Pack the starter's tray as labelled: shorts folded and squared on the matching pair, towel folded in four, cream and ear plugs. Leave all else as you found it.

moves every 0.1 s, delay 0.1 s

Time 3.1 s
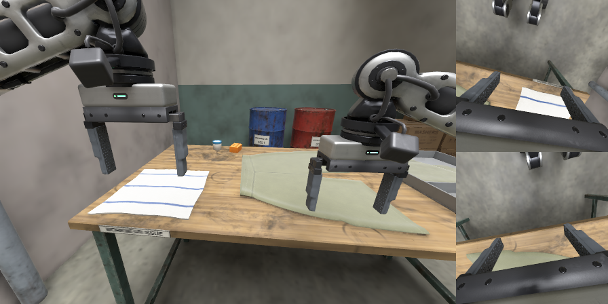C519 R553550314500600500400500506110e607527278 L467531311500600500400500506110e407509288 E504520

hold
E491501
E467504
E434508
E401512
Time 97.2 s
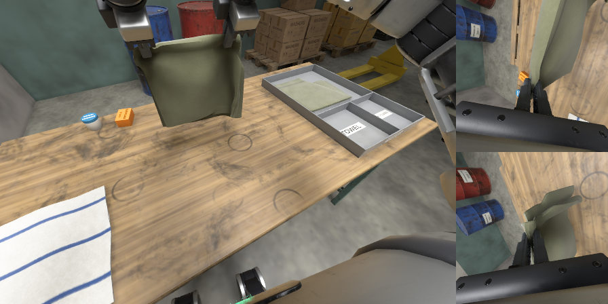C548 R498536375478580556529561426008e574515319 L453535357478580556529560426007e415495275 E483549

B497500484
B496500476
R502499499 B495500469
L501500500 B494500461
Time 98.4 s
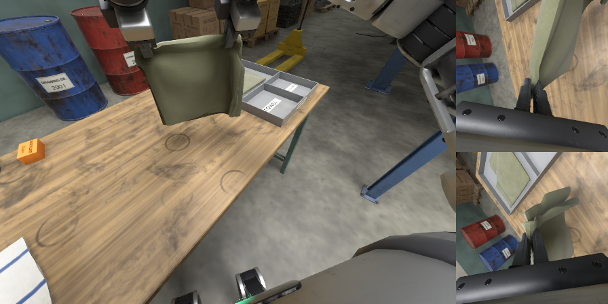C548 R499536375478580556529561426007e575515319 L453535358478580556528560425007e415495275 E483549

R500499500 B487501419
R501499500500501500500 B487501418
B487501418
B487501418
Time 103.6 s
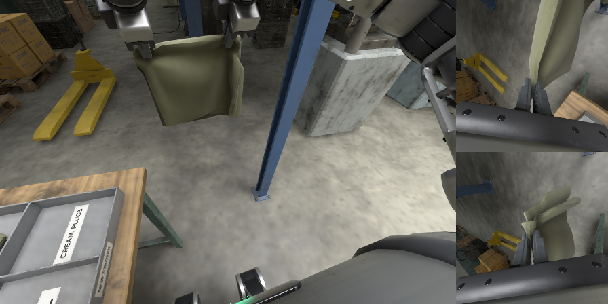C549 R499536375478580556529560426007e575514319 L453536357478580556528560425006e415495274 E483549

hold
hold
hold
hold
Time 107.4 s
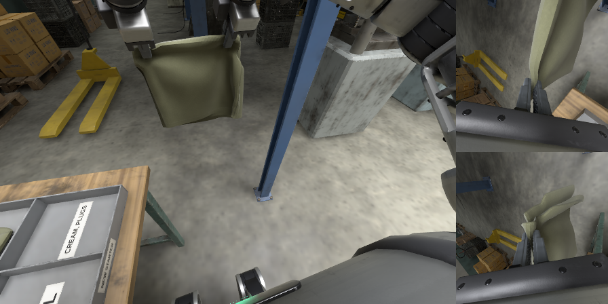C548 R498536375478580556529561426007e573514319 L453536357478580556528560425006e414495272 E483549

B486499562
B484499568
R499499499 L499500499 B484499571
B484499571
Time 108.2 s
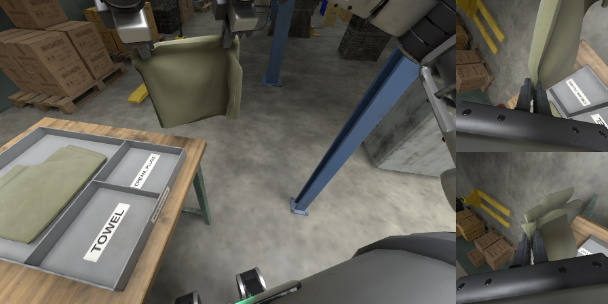C548 R498536375478580556528561426007e573514320 L452536357478580556528560425006e414496272 E483549

B495500524
B498500510
R502500501 L501500501
hold
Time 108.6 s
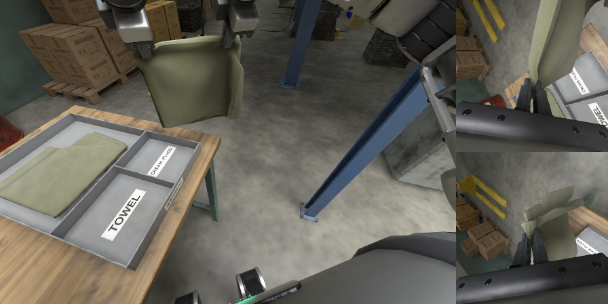C548 R498536375478580557528561426007e575514319 L453536357478580556528560425006e415495275 E483549

hold
hold
hold
B500500502
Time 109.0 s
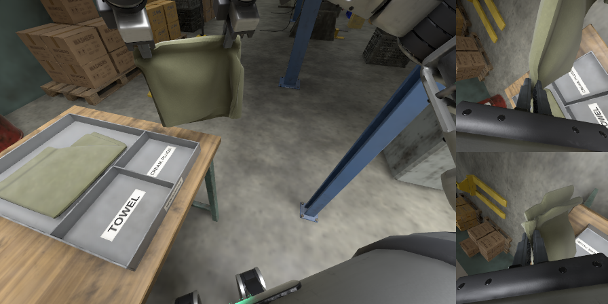C548 R498536375478580556528561426007e575514319 L453536357478580556528560425006e415495275 E483549

B501500508
B502500519
B504500530
R498500500 B506500541
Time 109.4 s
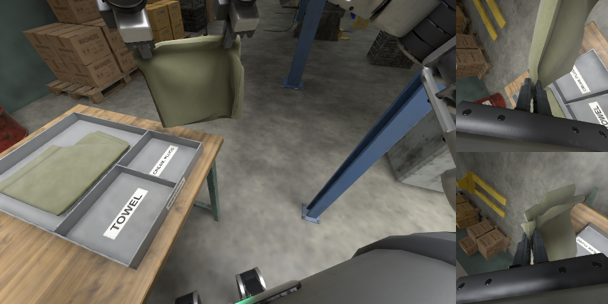C548 R498536375478580556528561426007e573514320 L453536357478580556528560425006e414496274 E483549

B507500550
L498500500 B507500559
R499499499 B508501566
B509501571
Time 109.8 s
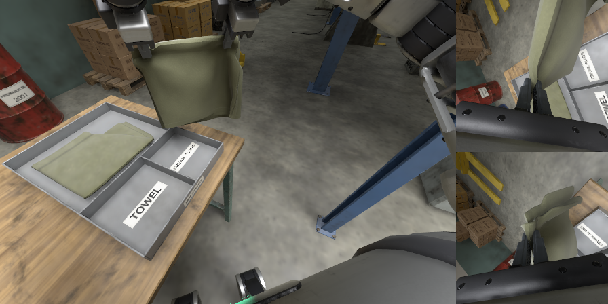C548 R498536375478580556528561426007e571514321 L452536357478580556528560425006e413496273 E483549

L499500499 B510501575
B510501577
B510501578
B509500577
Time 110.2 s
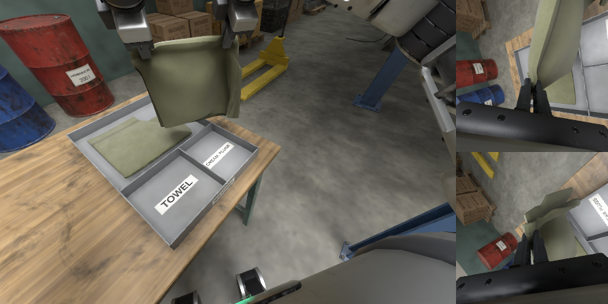C548 R498536375478580556528560426007e571514322 L452536357478580556528560425006e413496272 E483549

B509500575
B509501570
B508501564
B507500557
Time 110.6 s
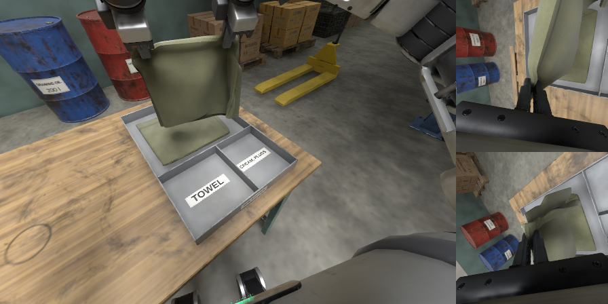C548 R498536375478580556528560426007e572514321 L452536357478580556528560425006e413496273 E483549

B506500548
L502499500 B505500538
R501500500 B504500528
B502500517
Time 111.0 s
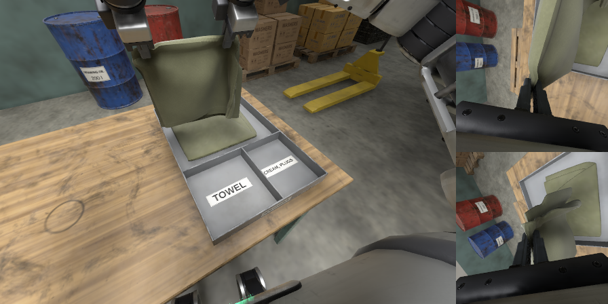C548 R498536375478580556528561426007e573514320 L453536357478580556528560425006e414496274 E483549

R503499500 L502499500 B501500507
hold
hold
hold
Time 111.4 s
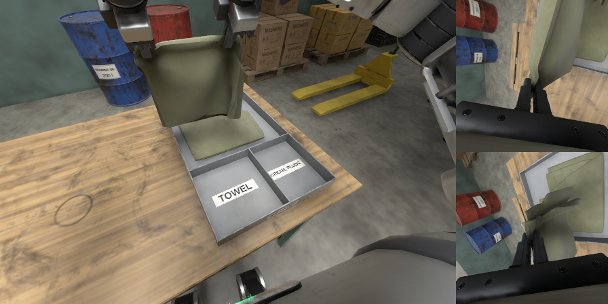C548 R499536375478580556528561426007e575514319 L453536357478580556528560425006e415496275 E483549

hold
hold
hold
hold
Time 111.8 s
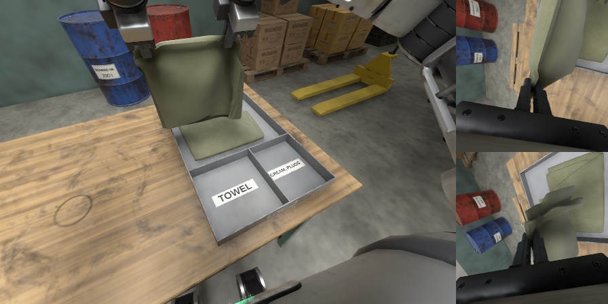C548 R499536375478580556528561426007e575514319 L453536357478580556528560425006e415495275 E483549

hold
hold
hold
hold
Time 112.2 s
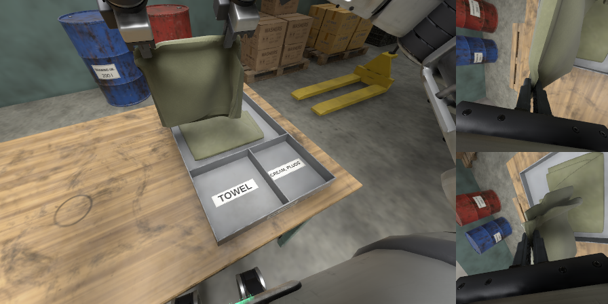C548 R499536375478580556528561426007e575514319 L453536357478580556528560425006e415495275 E483549

hold
hold
hold
hold
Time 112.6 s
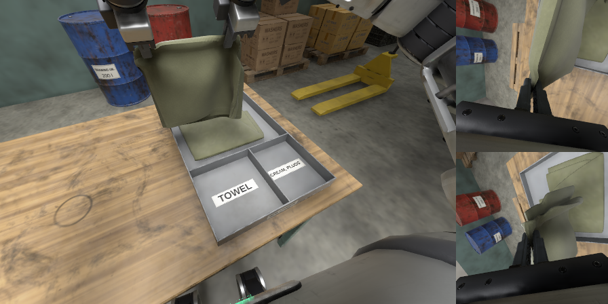C548 R499536375478580556528561426007e575514319 L453536357478580556528560425006e415495275 E483549

hold
hold
hold
hold
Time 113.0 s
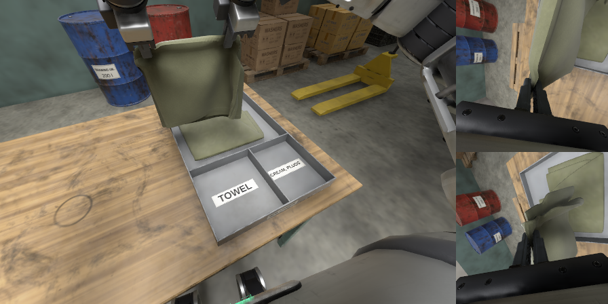C548 R499536375478580556528561426007e575514319 L453536357478580556528560425006e415495275 E483549

hold
hold
hold
hold
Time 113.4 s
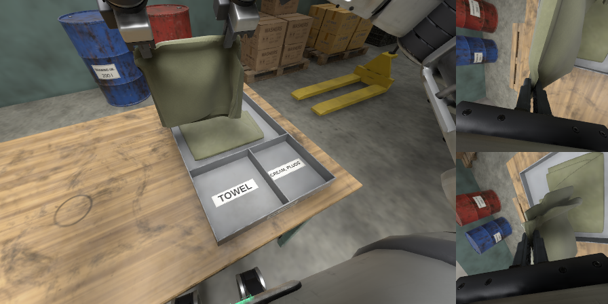C548 R499536375478580556528561426007e575514319 L453536357478580556528560425006e415495275 E483549

hold
hold
hold
hold
hold
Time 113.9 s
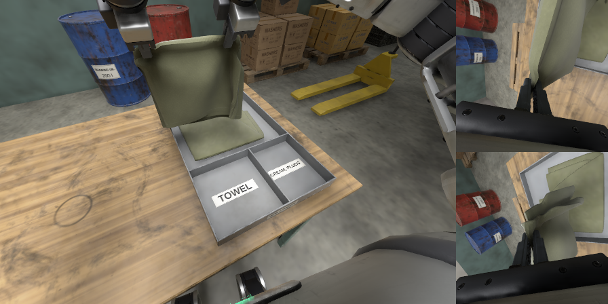C548 R499536375478580556528561426007e575514319 L453536357478580556528560425006e415495275 E483549

hold
hold
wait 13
R500500504502498500500 L499501504502499500500
R499500509503497500500 L498502508503499500500
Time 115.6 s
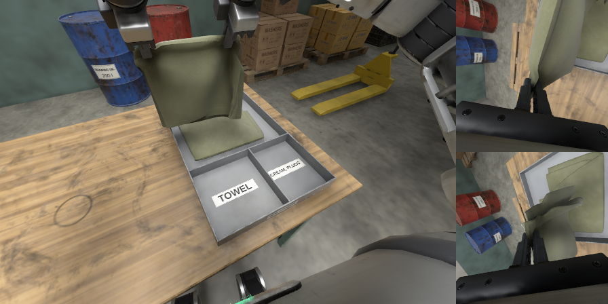C548 R498536375478579557529561426007e575515319 L453536358478580556528561426006e415496275 E483549

R500501513504497500500 L498502511503499501500
R499502514505497499500 L498501513504499502500
R499502515505496499500 L499502514504499502500
R498502516505496499500 L498502515505499502500
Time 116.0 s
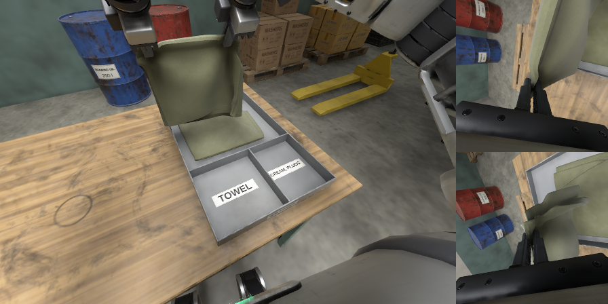C548 R498537381475576560533565431007e574516319 L452537363476576560528565429006e417497277 E483549

R498502518506496499500 L498502516505499502500
R498502519507495499500 L498502517505499502500
R498501520507495499500 L498502518506498503500
R497501521507495499500 L498502519506498503500
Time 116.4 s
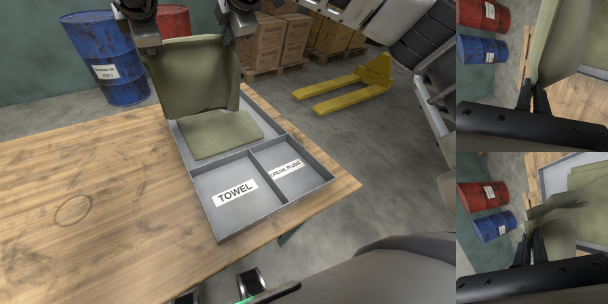C548 R497538389472571565538570440007e573518320 L451538370473571565527570434006e421499279 E483549

R497501521508495499500 L498502519506499503500
R497501521508495499500 L498503519506499503500
R498501522508495499500 L498502519506499503500
R498502522508495498500 L498501519506499502500
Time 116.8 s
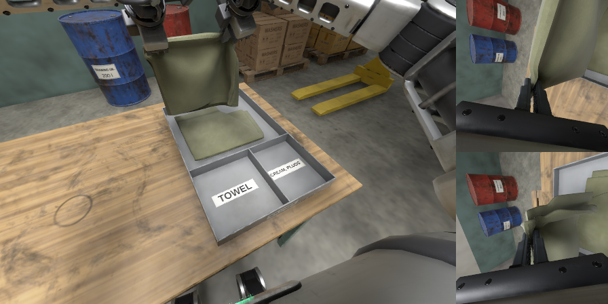C548 R495539398468564570544575451007e571521321 L451539379468564570526577441006e426503283 E483549

R498502522508496498500 L497501518506498502500
R498503522508496499500 L496501517506498503500
R498503520508496499500 L497501516506499503500
R497502519507496499500 L497501516505499503500
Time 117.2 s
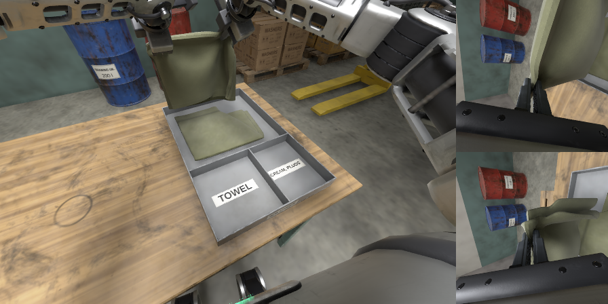C548 R494540408464557574548579463007e568523322 L450540387465557574524582449006e431506285 E483549

R497502517507497499500 L497501516505499503500
R498502516507497499500 L498501515505499503500
R499500515506497499500 L498500514505499502500
R499499513505498499500 L498500513504498502500
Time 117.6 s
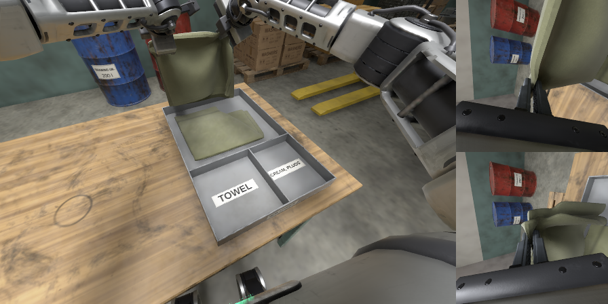C548 R493541416461550577551582474007e564525323 L449541394462550578521587455006e436510287 E483549

R498500511505498499500 L497501510503499502500
R499501510504498499500 L497501507503499502500
R500500506 L498500504
hold
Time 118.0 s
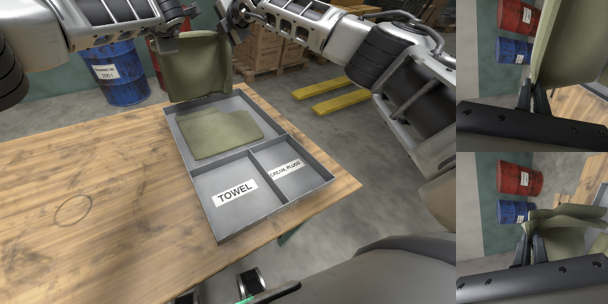C548 R492541420459546579553582480007e562526323 L448541398460546579520589459006e441513288 E483549

R501498500501501500500
hold
hold
hold
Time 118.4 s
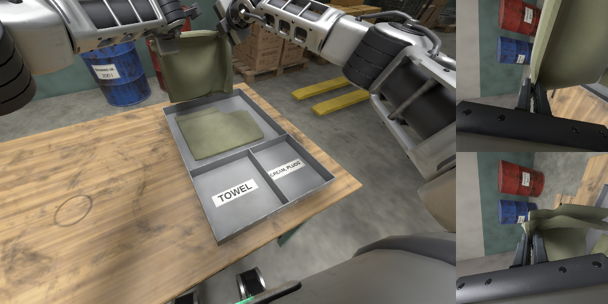C548 R492541420459545579553582480007e562526323 L448541398460545579520589459006e441513288 E483549

hold
hold
hold
hold
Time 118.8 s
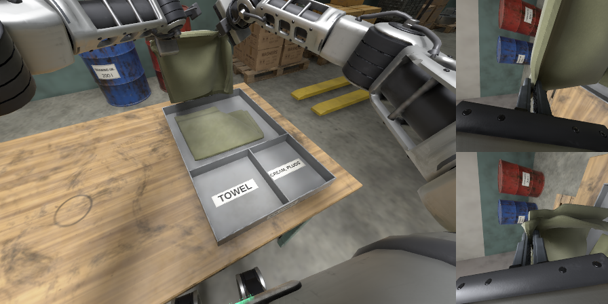C548 R492541420459545579553582480007e562526323 L448541398460545579520589459006e441513288 E483549

hold
hold
hold
hold
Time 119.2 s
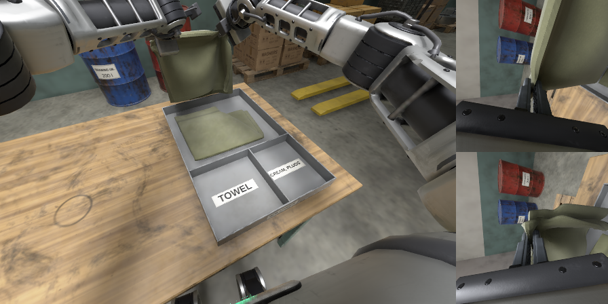C548 R492541420459545579553582480007e562526323 L448541398460545579520589459006e441513288 E483549

hold
hold
hold
hold
R502503501501499500500 L501503499501499500500
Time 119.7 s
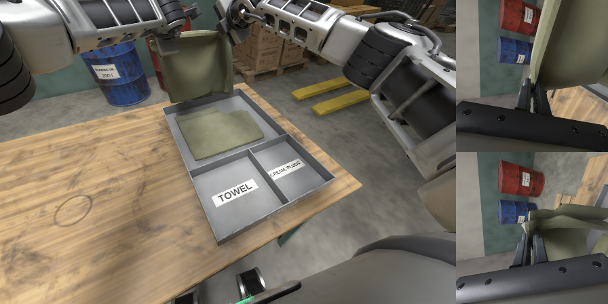C548 R492541420459545579553582480007e562526323 L448541398460545579520589459006e441513288 E483549

R503506502501498500500 L502506499501498500500
R505509503501498500500 L504508499501497501500
R505509503502498501500e506503499 L504508498502497502500
R504510502502497501500 L503509497502497501500
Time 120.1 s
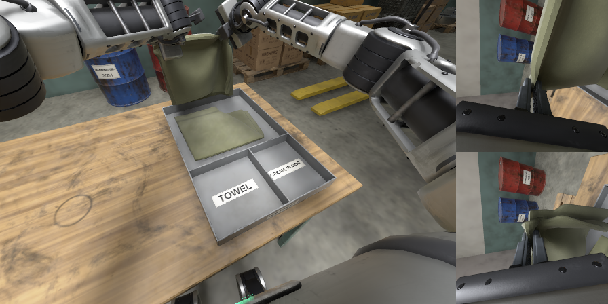C548 R493545421456544579553583483007e563528323 L450545398457544579520590462006e443515289 E483549

R504511502502497501500 L503510497502497501500
R504513503 L503514498501497501500
R504514503501499500500 L504516499501497501500
R503514501501498500500 L502515498
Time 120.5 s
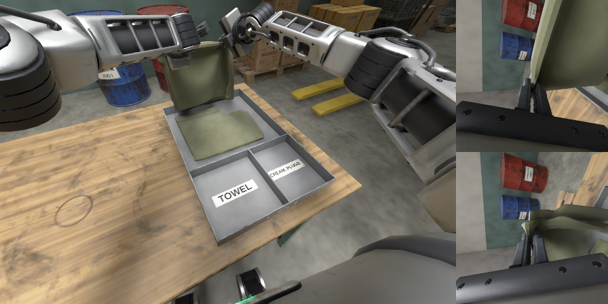C548 R494551422453542578553584487007e564532323 L452551397454542578521591464006e445519290 E483549

R503515500 L502515496501498501500
R502517499 L501517497
R503518499501500500500 L501518498
R503518498 L501517497
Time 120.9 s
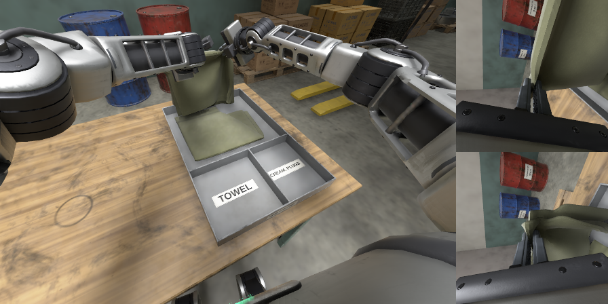C548 R495558422452541577553584488007e565535322 L453558396452541578521591465006e446522290 E483549

R503517498 L501516496500500500500
R503514497 L501514495
R503511495500501500500 L501512495
R504510493499501501500 L500509494499500500500
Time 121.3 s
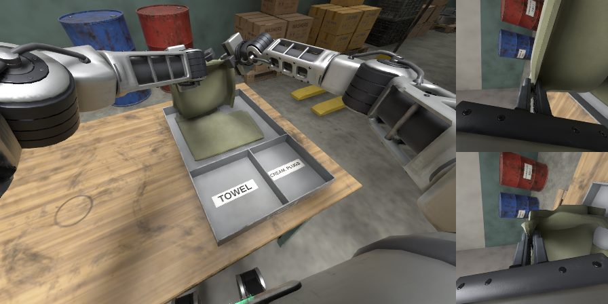C548 R496564420452541578553584488007e567539321 L454564394453541578521591465006e445524290 E483549

R504509492498502501500 L500508492
R504509490498502500500 L500508491499501499500
R505508487497503500500 L501509490498501499500
R504507486497503501500e512502497 L501507489498501499500
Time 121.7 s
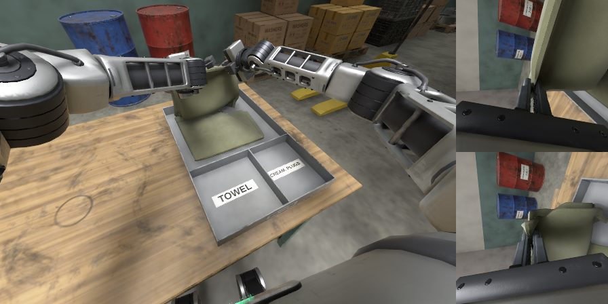C548 R497568416454543577551584484006e571541320 L454568391455543578521590463006e442524290 E483549

R504507486497503501500 L503506489498501499500
R503506485496503500500 L502505489497501499500
R504504485496503500500 L502503488497502499500
R503503486497503501500 L502502488498502499500
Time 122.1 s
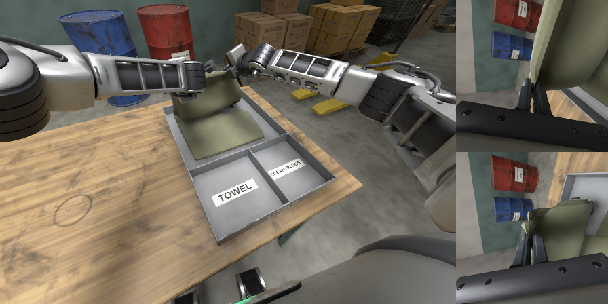C548 R499570410457547577550584477006e576542319 L456570386457547577522588459006e437521289 E483549

R503502488497503501500 L502502489498501499500
R503501489497503500500 L502501490498501499500
R503500490498502500500 L503500492498501499500
R502500494499501501500 L501500495
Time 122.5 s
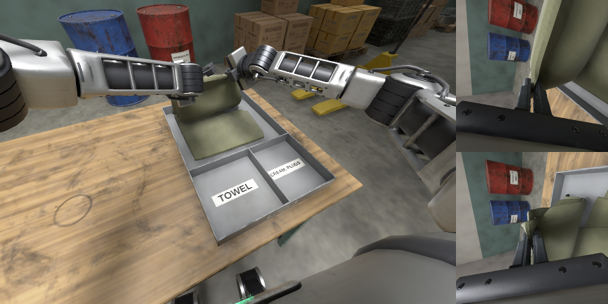C548 R500570405459549577548583472006e579542317 L457570382460549577523587456006e434519289 E483549

hold
R500500500
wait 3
R501502496498501500500 L501503497499500500500
R502504493497502500500 L501505495498500499500
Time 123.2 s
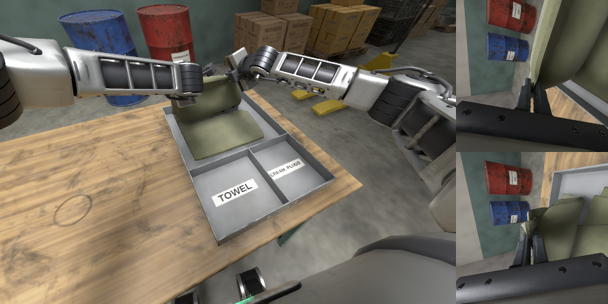C548 R500571404459550577548583471006e580543317 L457570381460550577523587455006e433519288 E483549

R503506492497502500500 L501506493498500499500
R504507492496502501500 L502507491497501499500
R504508490495502501500 L502508490497501498500
R504509490495502501500 L502508489497500498500
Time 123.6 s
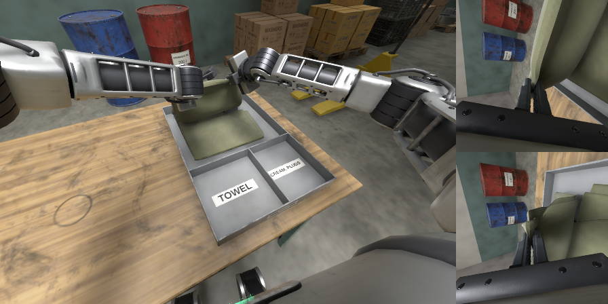C548 R502573400461554575546582465006e581543316 L458574378462554575524584452006e431519288 E483549

R504509489495502501500 L503509488496500498500e497497499
R505509489495503501500 L505510488496500498500
R505509488495503501500 L505510488496500499500
R505511487495503500500 L505511487496500499500
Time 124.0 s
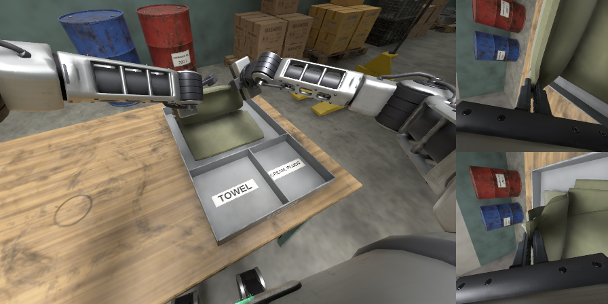C548 R503578396463559572543580457006e584545315 L459578373464559572526581447006e430518288 E483549

R505512486495503500500 L505511487496500498500
R506513486495503501500e507500496 L505512488496500498500
R507514487495503501500 L506513488496500498500
R506514487495502501500 L506513488496500498500
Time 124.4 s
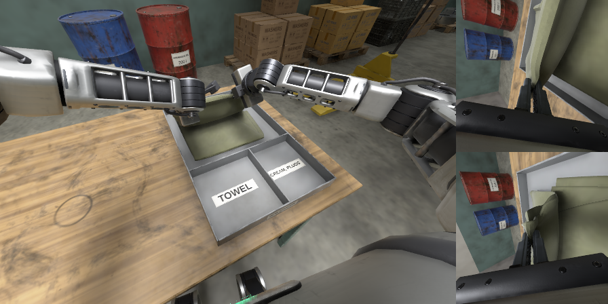C548 R506583390465564569540576450006e586546313 L462583368466564569528577443006e429520288 E483549

R507514487495502500500 L507514488496500498500
R507513487495502501500 L507514489497500499500
R506514487496502501500 L507514489497500499500
R506514487496503500500 L506513489497500499500
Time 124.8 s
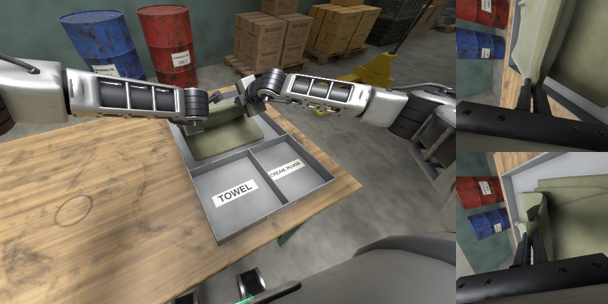C548 R509590384467568565538573443006e589548311 L465590363467568565530573439006e429522288 E483549

R506512488496503500500 L506513490497500498500
R507511490496502501500 L506513490497500498500
R507511491497501501500 L507513490497501499500
R506512491497501500500 L508512491
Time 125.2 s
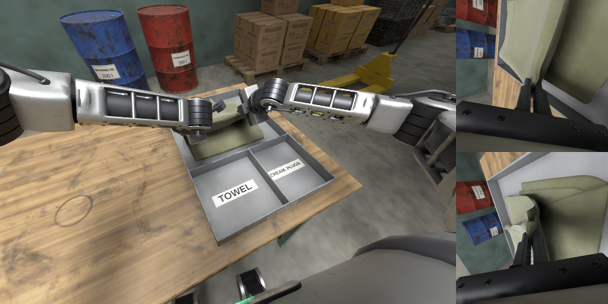C548 R512595379469572563535570438006e592549309 L467595358469572562532569435006e430525288 E483549

R506512492497502500500 L507512491498500499500
R507511492497502500500 L505511491
R507510493 L505510493498500499500
R506509494498501500500 L505510494
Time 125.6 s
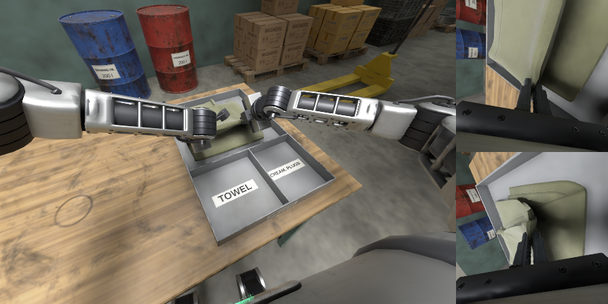C548 R514600375470574560534567434006e594550307 L470601354470574561532568434006e431528289 E483549

R505509495e504499498 L505509495499500499500
R504508495499501500500 L503507495
L502503497499500500500
hold
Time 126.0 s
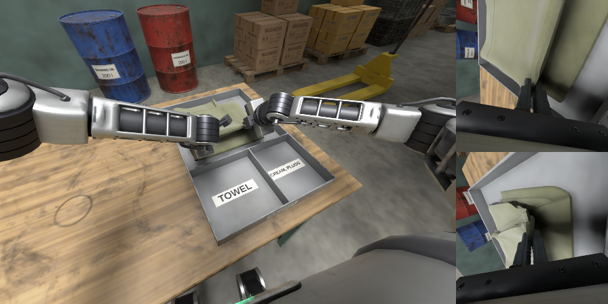C548 R516603373471575559533566433006e595550307 L472604352471575560533566433006e432529289 E483549

hold
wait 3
R501500499
hold
hold
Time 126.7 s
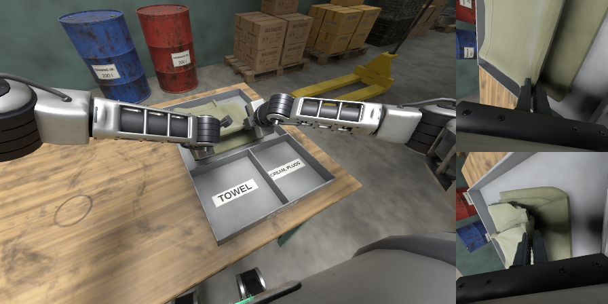C548 R517604373471575559533566433006e595550306 L472604352471575559532566432006e432529289 E483549

R501500500
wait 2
R501501498 L500501498
R502501496 L501502497
R503502495 L503503495
R504502494 L504503494
